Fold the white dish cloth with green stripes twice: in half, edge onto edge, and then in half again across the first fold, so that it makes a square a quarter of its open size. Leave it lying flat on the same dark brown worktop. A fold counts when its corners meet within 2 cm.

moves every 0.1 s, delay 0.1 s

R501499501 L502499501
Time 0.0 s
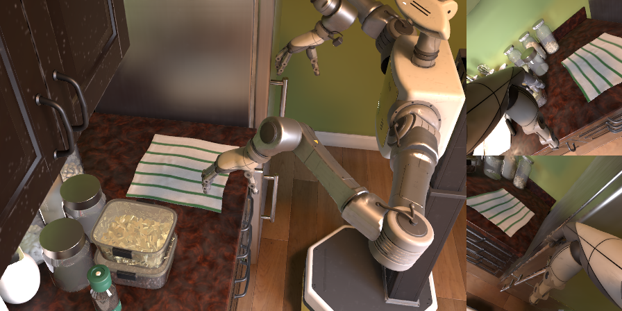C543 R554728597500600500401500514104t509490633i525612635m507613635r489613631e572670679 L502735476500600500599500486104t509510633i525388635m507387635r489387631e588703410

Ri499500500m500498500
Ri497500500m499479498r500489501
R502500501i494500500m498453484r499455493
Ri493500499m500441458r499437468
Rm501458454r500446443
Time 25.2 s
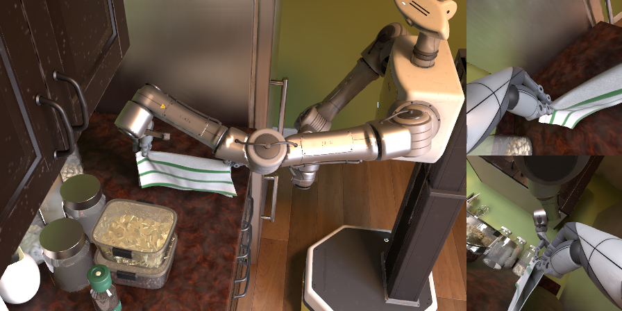C543 R499751515414551499449414499000t517543634i518556636m507548568r489547560e573782595 L436753528486599501498501400000t517457635i526446636m506449635r489449631e523714486

Rt507544474 Lt507452471
Rt507544474 Lt507452471
R503501505497500501500t507544474e497499506 L505501506499500500500t507452471
R504505510493500502500t507544474e494499515 L506505513498500501500t507452471
R506509518488500503500t507544474e492499525 L508510521496499502500t507452471
R507513524484501503500t507544474e492499531 L509514527495499502500t507452471
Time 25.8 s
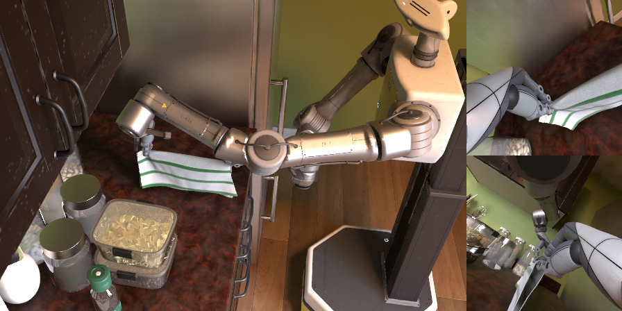C543 R499752516414550497450414502000t517543634i518556636m507548568r489547560e572782598 L436754530486599501498500400000t517457635i526446636m506449635r489449631e524715486

R507515526482500503500t506544474e495501532 L510516530495499502500t507452471
R507517526483500503500t506544474e503507529 L509517530495499502500t507452471
R507519527487501503500t506544474e511512527 L509519529496500502500t507452471
R508520528492501502500t506544474e514513527 L508520528497500502500t507452471
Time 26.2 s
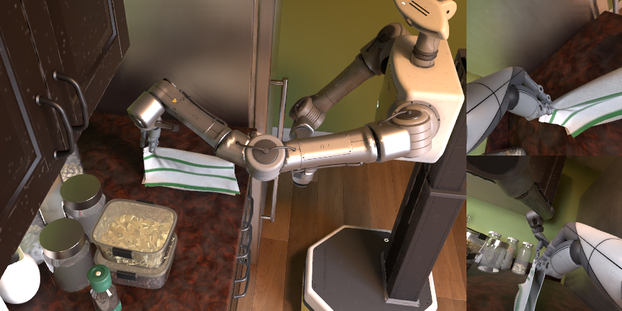C543 R501758525412545486453414522000t517543634i518556636m507548568r489547560e570783611 L439760541484598493499493400000t517457635i526446636m506449635r489449631e524721488

R507521529t506544474e513511529 L508519528496500501500t507452471
R507522530498500500500t506544474e513509530 L508520528496500501500t507452471
R507522530t506544474e513507530 L507519528496500501500t507452471
R507522529501501500500t506544474e513506529 L507520528496500502500t507452471
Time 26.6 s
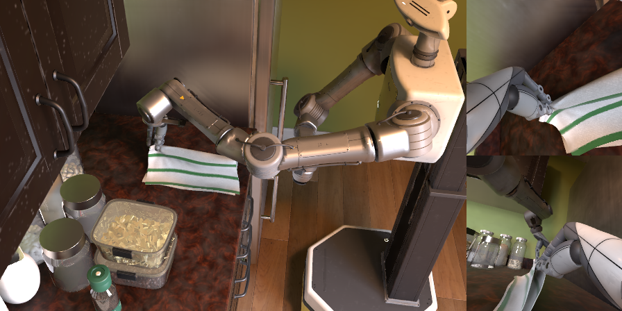C543 R504768539411541482455416531000t517543634i518556636m507548568r489547560e576788623 L442770554483598486500486401000t517457635i526446636m506449635r489449631e524725495

R506522529502501500500t506544474e515506528 L507519528496500502500t507452471
R506522529502500499500t506544474e519508527 L507520527496500501500t507452471
R506519526502500499500t506544474 L507517525497500501500t507452471
R506516521502501500500t506544474 L507514521498500501500t507452471
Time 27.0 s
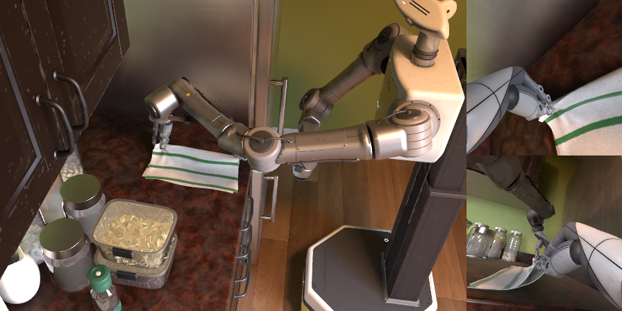C543 R506776549411541483455416530000t517543634i518556636m507548568r489547560e583791636 L443778564481596481500481402000t517456635i526446636m506449635r489449631e524728505

R504513516t506544474 L505511515498500501500t507452471
R503509511501500500500t506544474 L504508509t507452471
R502505506t506544474 L503504505499500501500t507452471
Rt506544474 Lt507452471
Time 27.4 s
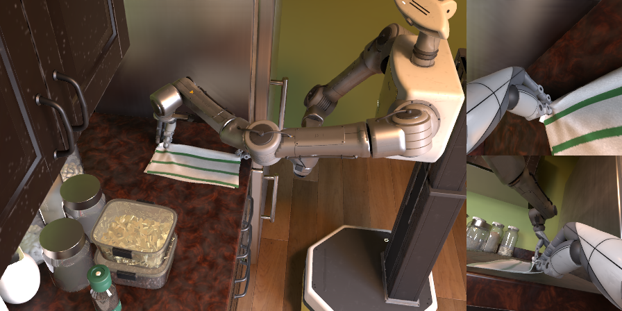C543 R508783558411542484455416529000t517543634i518556636m507548568r489547560e587792643 L445784572481596478500477403000t517456635i526446636m506449635r489449631e525730512

Rt506544474 L502499500t507452471
Rt506544474 Lt507452471
Rt506544474 Lt507452471
Rt506544474 Lt507452471
Rt506544474 Lt507452471
R501498499t506544474 L502499498t507452471
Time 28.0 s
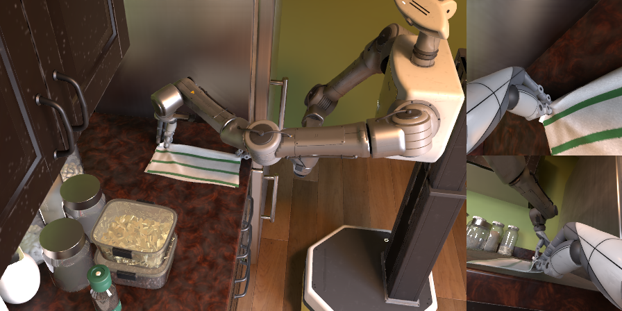C543 R508784559411542484455415528000t517543634i518556636m507548568r489547560e588792643 L445785573480595477500477403000t517456635i526446636m506449635r489449631e525730512

Rt506544474 Lt507452471
R501499499t506544474 Lt507452471
Rt506544474 Lt507452471
Rt506544474 L502498500t507452471
Rt506544474 Lt507452471
Rt506544474 Lt507452471
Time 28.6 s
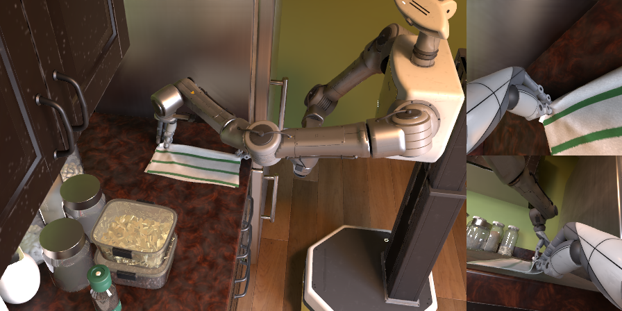C543 R508784559411542484455415528000t517543634i518556636m507548568r489547560e588792643 L445785573480595477500477403000t517456635i526446636m506449635r489449631e525730512

Rt506544474 Lt507452471
Rt506542476i510456471r500499501 L502499500t506455474i491525487m499512493r500499500
Rt502525487i505474486m500499504r500498504 L502499501t503473486i495512494m500501497r500492501
Rt499500498i500502498m500500506r500497508 L503498503t499500497i499491501m500486501r500481502
R502499500t498487500i498517500m500498509r500500508 L503497503t498515499i499488499m501485500r500480500
R503499500t498485500i498518499m500499508r500499506 L503496503t497518500i499483499m500479502
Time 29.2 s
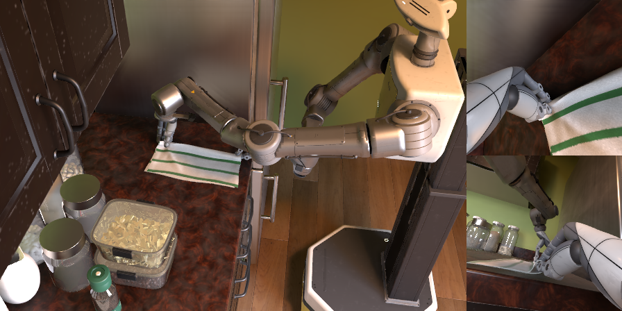C543 R508784559411542484455415528000t517542633i518558635m507548573r489544566e588792643 L445785574480595477500477403000t518455633i525440637m506443634r489436633e525730513

R505499499t497485501i498517500m500500505r500499504 L503496503t497517501i499485499m500485501
R508499498t499494500i499506500m500500503 L503495503t499506500i500492500m500493500
R511500498t499495501i500500501 L502495503i500499500m500499500
R512500498t499495501m500500501e502501500 L502491503t500499500m500502500
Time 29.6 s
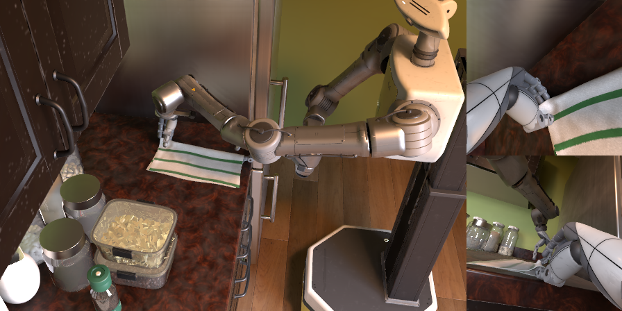C543 R510784558411542484455415528013t516532633i516575635m507547580r489543571e588793643 L445784575480595477500477403031t515473634i525426635m506426635r489427632e525729513

R511499498t499494501 L503483502
R510497499 L503476499500499500500i500501500
R512495498t499493501 L506474497501495500500t500499500
R513494498 L508478494502491499500
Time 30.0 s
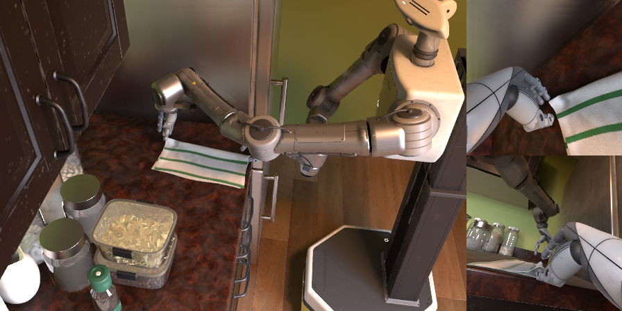C543 R514783558411543484455416528015t515529634i516573636m507547580r489543571e590793643 L446776576480595477502477403028t515472634i525427635m506427635r489427632e524726513

R514494498 L511486491504487499500
R514494498t500501500 L512492489505484500500
R514494497t501503500e501502498 L514495488505483500500e501511469
R513495496t501504500e500501497 L514496488504482500500
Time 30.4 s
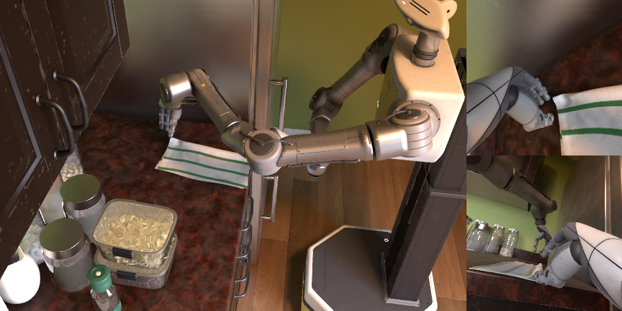C543 R519781557411543484455416528019t514525634i516573636m507547580r489543571e592795643 L450771573484596478518481403028t515471634i525428635m506427635r489427632e524729501

R513496496 L513496488504482499500
R513496495 L513496489504483499500
R513496494 L514495489504483500500
R513497494 L514495489504483500500
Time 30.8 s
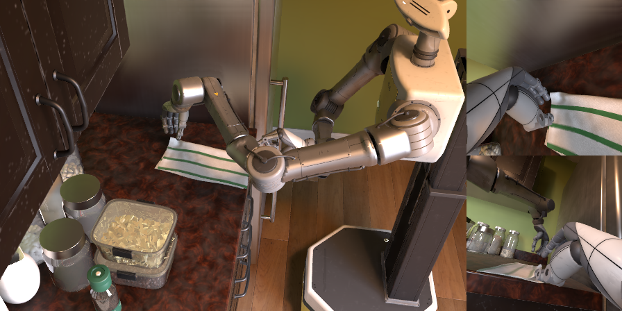C543 R525779555411543484455416528015t515529634i516573636m507547580r489543571e594796641 L456769567491598482546488412028t515471634i525428635m506427635r489427632e526733489

R513498493 L513496488504483499500
R513499492 L513496489505483499500
R513499492e502503492 L513496488504483500500
R513499492e501502492 L514495489504483500500
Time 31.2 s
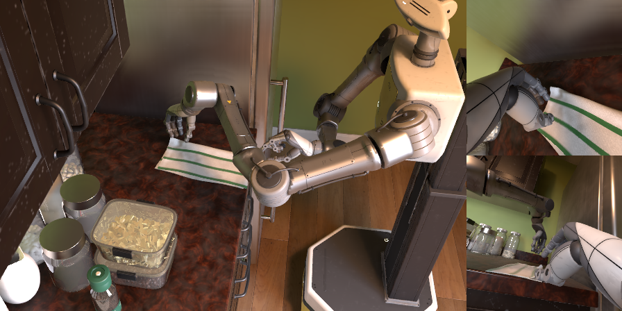C543 R531779552411543484455415528015t515529634i516573636m507547580r489543571e596798638 L461768562495599487567494426028t515471634i525428635m506427635r489427632e528738481

R513499493e502503492 L513495489504483499500
R513500493e504504492 L513496489504483499500
R513500493e504504492 L514495489503483500500
R513500493e504503491 L514495489503483500500
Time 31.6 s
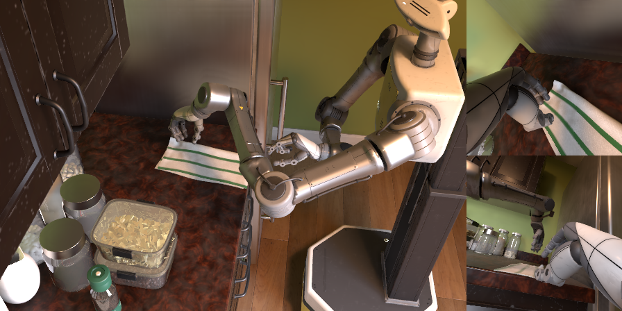C543 R536779549411542484455415528015t515529634i516573636m507547580r489543571e597800634 L467766558498600492584498445028t515471634i525428635m506427635r489427632e531742475

R513499493e505503491 L514495489504483499500
R512500493e505503492 L513496490504484499500
R511500494e503502493 L511496491503486500500
R509500495 L509497493502489500500
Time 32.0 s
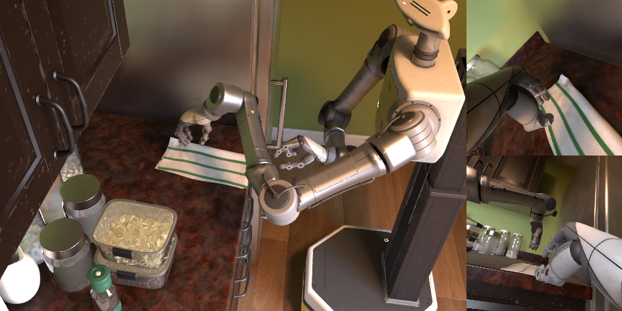C543 R540779546411542484455415528015t515529634i516573636m507547580r489543571e600801631 L472765554499600498594500465027t515471634i525428635m506427635r489427632e534746472

R507500497 L507497496501492499500
R505500499500501500500 L505498498500495499500
L503499499500498500500
hold
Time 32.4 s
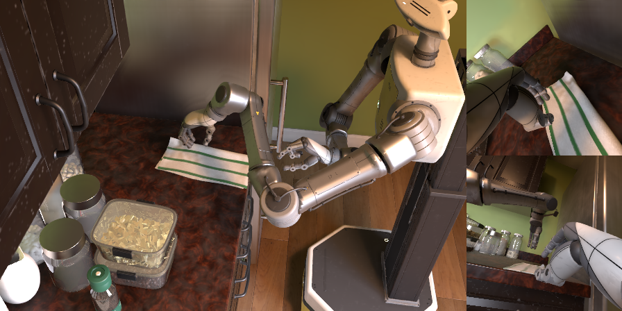C543 R543779544411542485455415529015t515529634i516573636m507547580r489543571e601802629 L475764551500600500598500478027t515471634i525428635m506427635r489427632e535748471

hold
hold
L502499501
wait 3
L504505502t499503500i500497500m500497500r500497500
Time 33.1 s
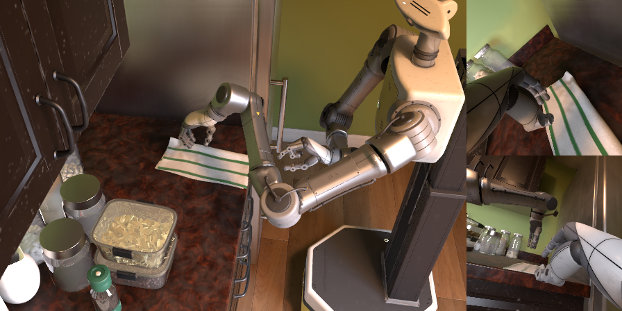C543 R543779544411543485455415528015t515529634i516573636m507547580r489543571e601802629 L475764551500600500598500478027t515471634i525428635m506427635r489427632e535748471

L507512503500501500500t499507500i500493500m500493500r500493500
L510519503500502500500t499507500i500493500m500493500r500493500
L511523503500502500500
L513526504500503500500
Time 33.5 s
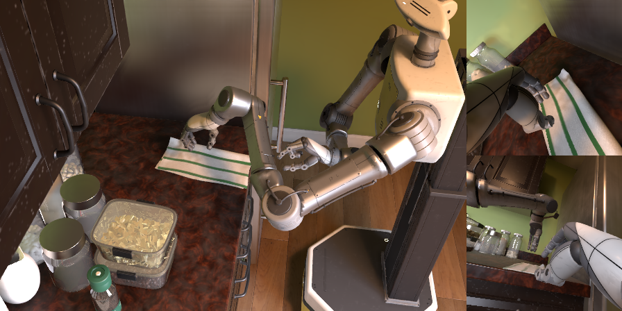C543 R543779544411543485455415528015t515529634i516573636m507547580r489543571e601802629 L477769552500600500597500477039t514477634i525422635m506421635r489421632e537751470

L513526504500503500500e509513496
L510525503500502500500e508511496
L506522502
L504518501
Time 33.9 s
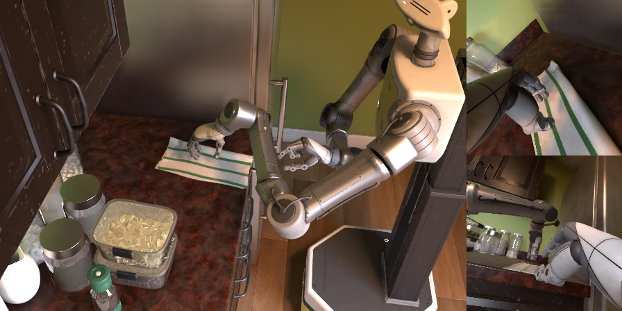C543 R543779544411543485455415528015t515529634i516573636m507547580r489543571e601802629 L482780553500600500596500473042t514478634i525420635m506420636r489419632e540757469

L502515501
R501499501 L501511501
L501507501
L502505500
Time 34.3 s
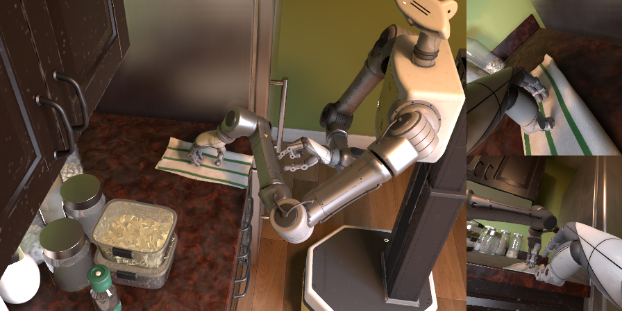C543 R543779544411543485455415528015t515529634i516573636m507547580r489543571e601802629 L482787553500600501596500473042t514479634i525421635m506420635r489419632e543761469

hold
Li500499500
hold
Lt500499500i500500501m500501500r500503500
Lt501496500i500504500m500504500r500506500
hold
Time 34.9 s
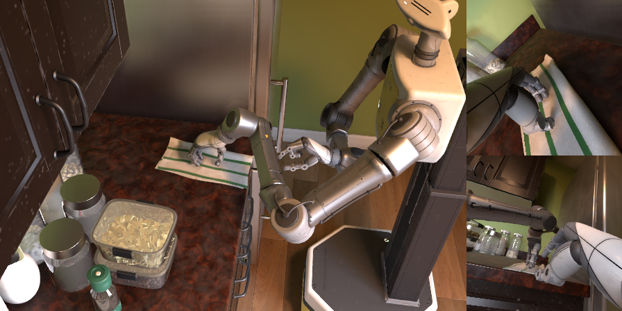C543 R543779545411543485455415528015t515529634i516573636m507547580r489543571e601802629 L482787553499600501596501473042t514478634i525420635m506420635r489420632e543761468

Li500505500m500504500r500506500
Lt501496500i500504500m500504500r500506500
Li500504500m500504500r500506500
Li500504500m500504500r500506500
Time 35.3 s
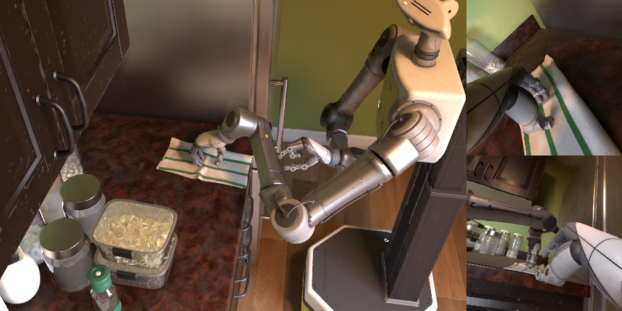C543 R543779545411543485455415528015t515529634i516573636m507547580r489543571e601802629 L482787553499600501596501473036t514477634i525424635m506424635r489427632e543761468

Lt501496500i500504500m500504500r500506500
Li500504500m500504500r500506500
Lt501496500i500504500m500504500r500506500
Lt501496500i500504500m500504500r500506499
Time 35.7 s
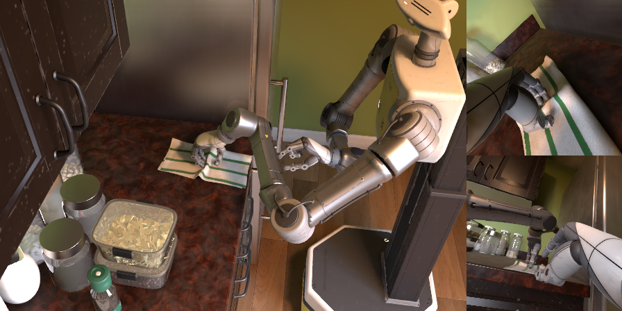C543 R543779545411543485455415528015t515529634i516573636m507547580r489543571e601802629 L482787553499600501596501473029t515474634i525429635m506429635r489435632e543761468

Lt501495500i500504500m500504500r500506499
Lm500504500r500506500
Lt501495500i500503500m500504500
Lt501495500i500503500m500504500r500505500
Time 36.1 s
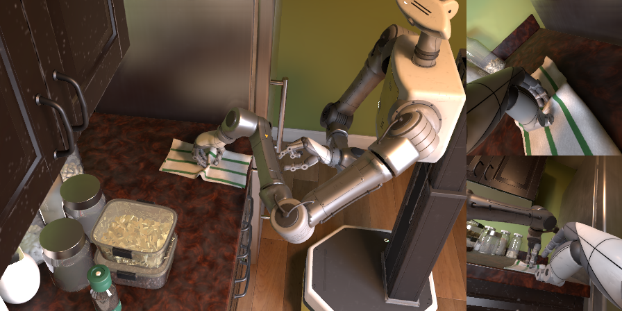C543 R543779545411543485455415528015t515529634i516573636m507547580r489543571e601802629 L482787553500600501596500473021t515471634i524434635m506434635r489442631e543761468

Lt501494500i500503500m500504500r500505500
Lt501494500i500503500m500504500
Lt501494500i500503501m500504501
Lt501494500i501503501m500504501
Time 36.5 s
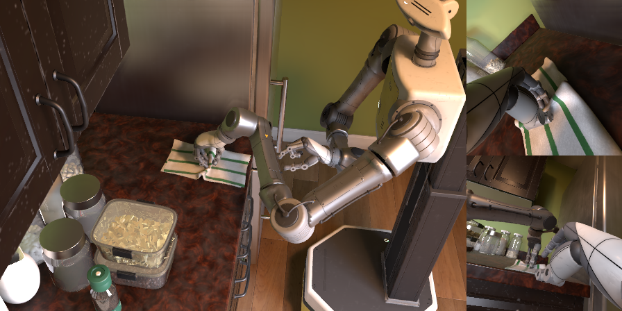C543 R543779545411543485455415528015t515529634i516573636m507547580r489543571e601802629 L482787553500600501596500473013t516468634i524438635m506439635r489448632e543761469

Lt500499500i501504500m500504500
Li500505500m500505500
Li500504500m500505500
Li500504500m500505500
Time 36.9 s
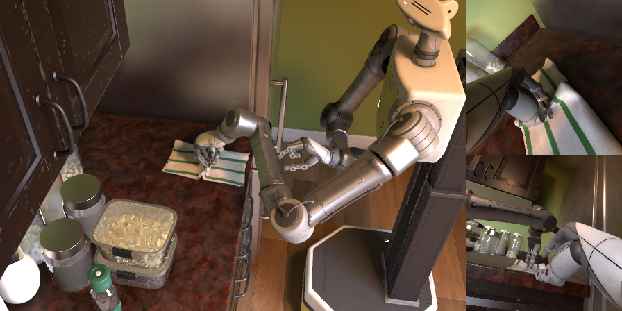C543 R543779545411543485455415528015t515529634i516573636m507547580r489543571e601802629 L482787553500600501596500473004t516464634i525443635m506444635r489449632e543761469

Li500504499m500504500
Lt502482495i498507497m500504498
Lt504465486i496515492m499508495
Lt507454475i494522487m499512492
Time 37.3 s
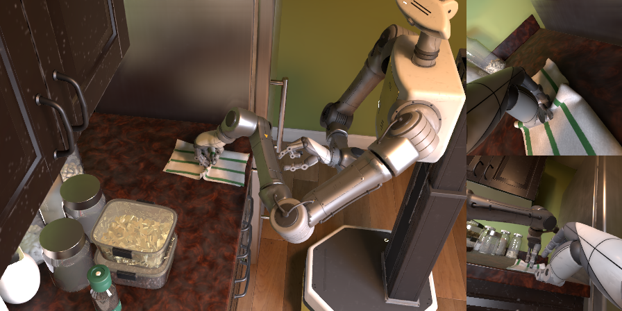C543 R543779545411543485455415528015t515529634i516573636m507547580r489543571e601802629 L482787554499600501596501473002t516466634i525448635m507448635r489449632e543761469

Lt506456476
Lt506457476
L501505500t506457476
Lt506457476i493524487
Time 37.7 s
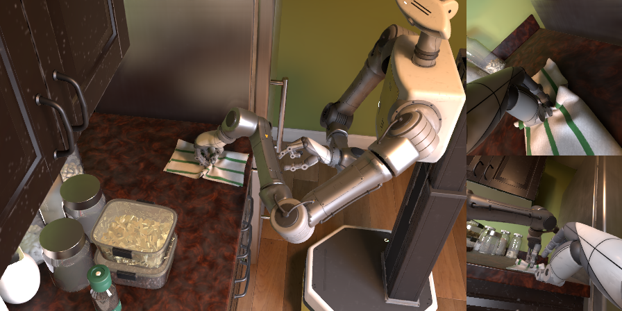C543 R543779545411543485455415528015t515529634i516573636m507547580r489543571e601802629 L482787554499600501596501473000t517461633i525447635m504448634r489449632e543761469

L501504500t506457476
L501499500t506457476
L502492500t506457476i493524487m501513493
L504483499t506458476
L509474498t506458476i493525487
L515468496499500499500t506458476
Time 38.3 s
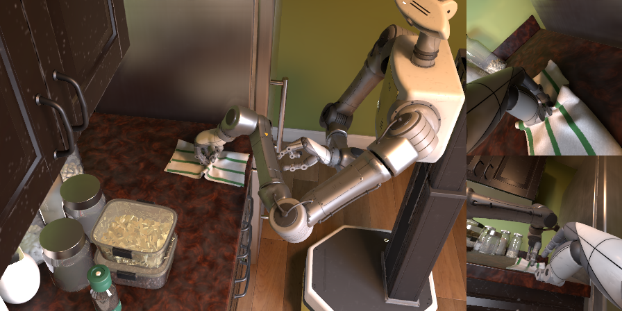C543 R543779545411543485455416528015t515529634i516573636m507547580r489543571e601802629 L482785553500600501596500473000t517459633i525446635m505447635r489449632e542760468

L520464495499500498500t506457476i493526486m499515492
L524464494499501497500t506457476i493526486
L526464494499501496500t506457476e492481496
L527465493498500496500t506456476e490473491
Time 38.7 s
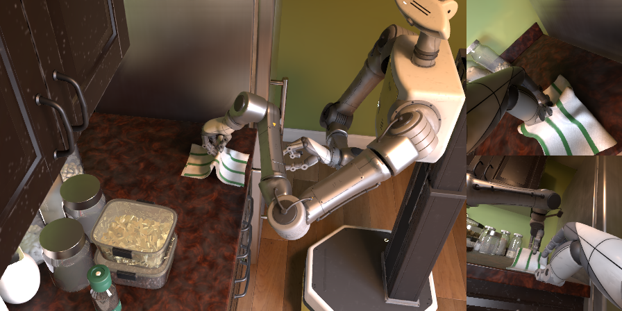C543 R543779545411543485455415528015t515529634i516573636m507547580r489543571e601802629 L490770551502600500596499472000t517460634i525447635m506448635r489449632e540755467

L526465493498500497500t506456476e488458486
L523469494498500497500t506456476i492526486e489451482
L520474495499500497500t506456475e492452485
L516480497t506456475e496465488
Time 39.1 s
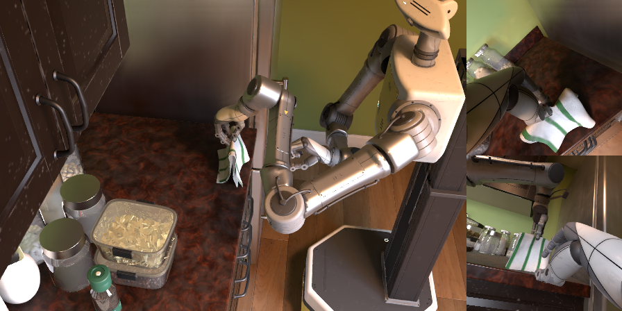C543 R543779544411543485455415528015t515529634i516573636m507547580r489543571e601802629 L501756548505600498596495473000t517459634i525446636m506447635r489449632e536739461

L511486498500500498500t506456475e498477493
L506493499t506456475e499488497
L503497500t506456475
Lt506456475
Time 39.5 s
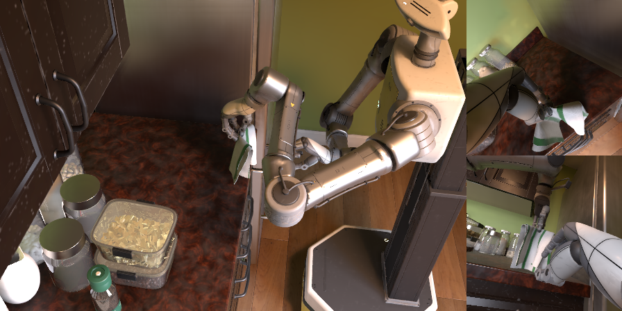C543 R543779544411543485455415528015t515529634i516573636m507547580r489543571e601802629 L505750547507600498596493473000t517459634i526447635m506447635r489449632e535728457

Lt506456475
Lt506456475
Lt506456475
L501499502t506456475
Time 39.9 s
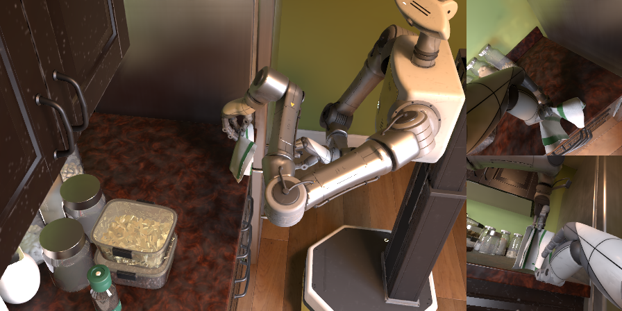C543 R543779544411543485455415528015t515529634i516573636m507547580r489543571e601802629 L506750547508600498596492473000t517459634i526447635m506447635r489449632e535728457

Lt506456475
L501499502t506456475
Lt506456475
Lt506456475
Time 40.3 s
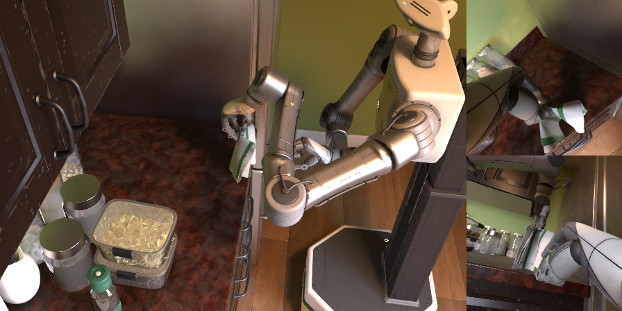C543 R543779544411543485455415528015t515529634i516573636m507547580r489543571e601802629 L506750547508600498596492473000t517459634i526447635m506447635r489449632e535728457

Lt506456475
Lt506456475
Lt506456475
Lt506456475
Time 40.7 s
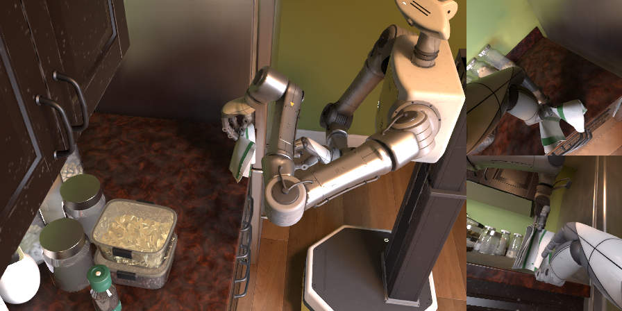C543 R543779544411543485455415528015t515529634i516573636m507547580r489543571e601802629 L506750547508600498596492473000t517459634i526447635m506447635r489449632e534728457

Lt506456475
Lt506456475
Lt506456475
Lt506456475
